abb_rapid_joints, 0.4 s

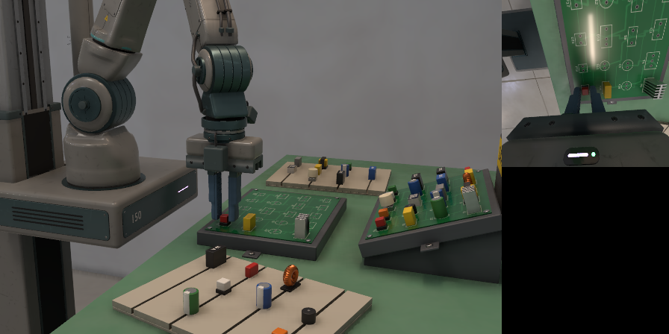R joints -6 19 -36 132 21 34 45, 385 -153 46, 0 1 -100, 100 -1 0, 18. Torso joints 440. Camera 699 -937 327, -32 92 -24, 94 33 1
MoveAbsJ [-6.5,19.2,-36.0,131.8,20.7,34.3,45.0], vmax, fine, tool0;
g_MoveTo 17.7;
Set_torso [439.5];

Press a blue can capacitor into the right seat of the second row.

MoveAbsJ [-4.9,19.4,-38.1,124.2,17.7,42.0,45.2], vmax, fine, tool0;
g_MoveTo 31.7;
